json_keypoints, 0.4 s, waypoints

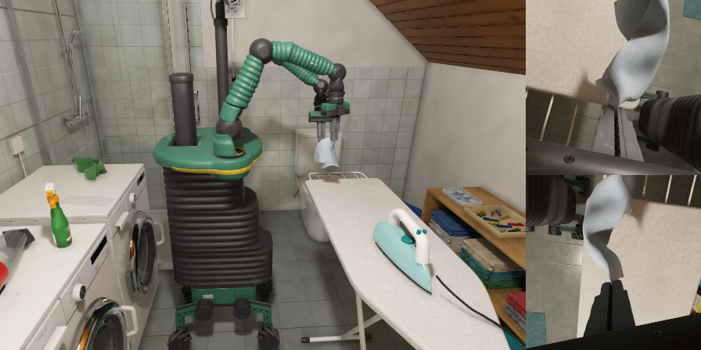R 499 -157 1133, 3 -5 -100, 93 36 1, 2. L 487 14 1062, 0 -34 -94, -100 -2 0, 2. Base. Camera 123 -1508 1524, 5 92 -38, 100 -5 0
{"right": {"points": [495.2, -150.2, 1253.1, 488.6, -160.7, 1133.2, 509.1, -152.7, 1133.4]}, "left": {"points": [486.1, 55.2, 1175.2, 475.3, 13.8, 1062.5, 497.7, 14.3, 1062.4]}, "base": [0.0, 0.0, 0.000]}

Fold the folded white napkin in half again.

{"right": {"points": [495.1, -153.9, 1234.3, 485.8, -159.1, 1114.3, 506.7, -155.0, 1114.4]}, "left": {"points": [487.4, 52.9, 1192.4, 476.0, 28.0, 1075.0, 500.4, 28.5, 1075.0]}, "base": [0.0, 0.1, 0.000]}
